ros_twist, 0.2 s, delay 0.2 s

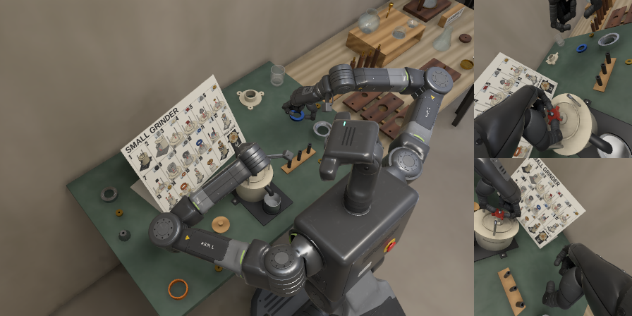R 409 -220 1002, 0 0 -100, 87 50 0, 20, tips 16 22 106, 17 71 107, 6 43 74, -10 40 66, -21 39 59. L 391 5 943, 0 0 -100, -83 55 0, 9, tips 18 -29 107, 18 -63 108, 6 -44 66, -10 -42 59, -22 -40 54. Base. Camera -160 529 2078, 44 -37 -82, -65 -76 -1

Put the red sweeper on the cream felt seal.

right_twist: {linear: {x: 0.000, y: 0.000, z: 0.000}, angular: {x: 0.00, y: 0.00, z: 0.00}}
right_gripper: {position: 0.020}
right_thumb: {thumb_x: 0.000, thumb_y: 0.000, thumb_z: 0.000}
right_index: {index_x: 0.000, index_y: 0.000, index_z: 0.000}
right_middle: {middle_x: 0.000, middle_y: 0.000, middle_z: 0.000}
right_ring: {ring_x: 0.000, ring_y: 0.000, ring_z: 0.000}
right_little: {little_x: 0.000, little_y: 0.000, little_z: 0.000}
left_twist: {linear: {x: 0.002, y: 0.004, z: -0.031}, angular: {x: 0.00, y: 0.00, z: 0.00}}
left_gripper: {position: 0.006}
left_thumb: {thumb_x: 0.000, thumb_y: 0.000, thumb_z: 0.000}
left_index: {index_x: 0.000, index_y: 0.000, index_z: 0.000}
left_middle: {middle_x: 0.000, middle_y: 0.000, middle_z: 0.000}
left_ring: {ring_x: 0.000, ring_y: 0.000, ring_z: 0.000}
left_little: {little_x: 0.000, little_y: 0.000, little_z: 0.000}
cmd_vel: {linear: {x: 0.000, y: 0.000}, angular: {z: 0.00}}
